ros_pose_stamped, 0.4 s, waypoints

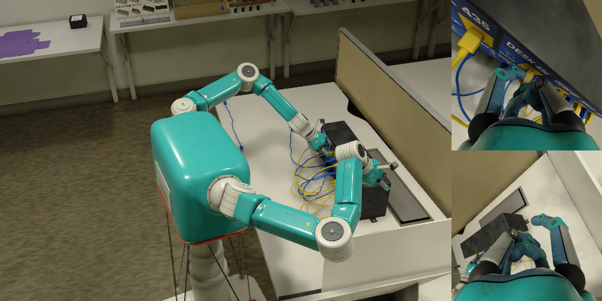R 530 -334 1024, 64 0 -77, -77 0 -64, 0, tips 0 18 95, 18 0 123, 0 -16 67, -18 0 123. L 616 103 837, 61 -18 -77, 74 -22 64, 0, tips 0 -18 95, 11 0 120, 0 16 67, -12 0 120. Base. Camera -305 -1257 2014, 26 77 -58, 93 -36 -7
right_pose: {position: {x: 0.5303, y: -0.3342, z: 1.0238}, orientation: {x: -0.665, y: 0.664, z: -0.242, w: 0.240}}
right_gripper: {position: 0.0000}
right_thumb: {thumb_x: 0.0000, thumb_y: 0.0179, thumb_z: 0.0953}
right_index: {index_x: 0.0185, index_y: 0.0000, index_z: 0.1233}
right_middle: {middle_x: 0.0000, middle_y: -0.0160, middle_z: 0.0669}
right_ring: {ring_x: -0.0182, ring_y: 0.0000, ring_z: 0.1234}
left_pose: {position: {x: 0.6159, y: 0.1029, z: 0.8371}, orientation: {x: 0.755, y: 0.560, z: 0.203, w: 0.273}}
left_gripper: {position: 0.0000}
left_thumb: {thumb_x: 0.0000, thumb_y: -0.0178, thumb_z: 0.0954}
left_index: {index_x: 0.0109, index_y: 0.0000, index_z: 0.1195}
left_middle: {middle_x: 0.0000, middle_y: 0.0161, middle_z: 0.0669}
left_ring: {ring_x: -0.0117, ring_y: 0.0000, ring_z: 0.1201}
base: {forward: 0.0000, left: 0.0000, turn_left: 0.000}

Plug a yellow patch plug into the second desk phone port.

right_pose: {position: {x: 0.5312, y: -0.3344, z: 1.0231}, orientation: {x: -0.666, y: 0.664, z: -0.242, w: 0.240}}
right_thumb: {thumb_x: 0.0000, thumb_y: 0.0238, thumb_z: 0.0855}
right_index: {index_x: 0.0183, index_y: 0.0000, index_z: 0.1233}
right_middle: {middle_x: 0.0000, middle_y: -0.0160, middle_z: 0.0756}
right_ring: {ring_x: -0.0181, ring_y: 0.0000, ring_z: 0.1235}
left_pose: {position: {x: 0.6256, y: 0.1006, z: 0.8371}, orientation: {x: 0.755, y: 0.560, z: 0.204, w: 0.274}}
left_thumb: {thumb_x: 0.0000, thumb_y: -0.0233, thumb_z: 0.0851}
left_index: {index_x: -0.0021, index_y: 0.0000, index_z: 0.1126}
left_middle: {middle_x: 0.0000, middle_y: 0.0162, middle_z: 0.0753}
left_ring: {ring_x: 0.0022, ring_y: 0.0000, ring_z: 0.1126}
